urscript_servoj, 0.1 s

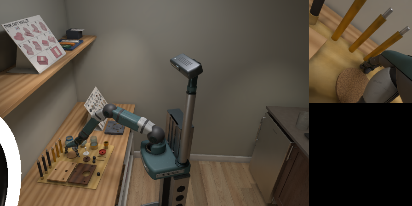R joints 37 66 78 -3 0, 616 -394 21, 2 -1 -100, 80 -60 2, 96, tips 15 -11 123, 24 105 124, 6 105 125. Torso joints 706. Base. Camera 454 1134 1252, -28 -84 -47, -96 29 4
servoj([0.6391, 1.1555, 1.3639, -0.0470, 0.0020])
rq_move(0)
set_thumb([0.015, -0.011, 0.123])
set_index([0.024, 0.105, 0.124])
set_middle([0.006, 0.105, 0.125])
set_torso([0.706])
set_base([0.000, 0.000, 0.0000])

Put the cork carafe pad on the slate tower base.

servoj([0.6387, 1.1583, 1.3624, -0.0475, 0.0025])
set_thumb([0.015, -0.006, 0.124])
set_index([0.024, 0.101, 0.125])
set_middle([0.006, 0.103, 0.125])
